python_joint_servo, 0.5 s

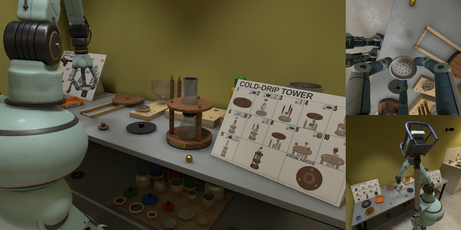R joints -35 23 120 -8 30 48, 326 240 180, 0 1 -100, 99 -12 0, 54, tips 0 -36 146, 30 17 146, -30 17 146. Torso joints 280. Base. Camera -472 -760 473, 79 51 -34, 54 -84 0
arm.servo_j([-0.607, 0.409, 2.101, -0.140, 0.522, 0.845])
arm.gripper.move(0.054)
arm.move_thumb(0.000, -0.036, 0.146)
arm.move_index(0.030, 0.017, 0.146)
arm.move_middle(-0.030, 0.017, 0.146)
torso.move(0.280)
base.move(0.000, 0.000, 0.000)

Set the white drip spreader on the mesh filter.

arm.servo_j([-0.378, 0.266, 2.186, -0.090, 0.569, 0.572])
arm.gripper.move(0.039)
arm.move_thumb(0.000, -0.027, 0.144)
arm.move_index(0.018, 0.010, 0.142)
arm.move_middle(-0.019, 0.011, 0.143)
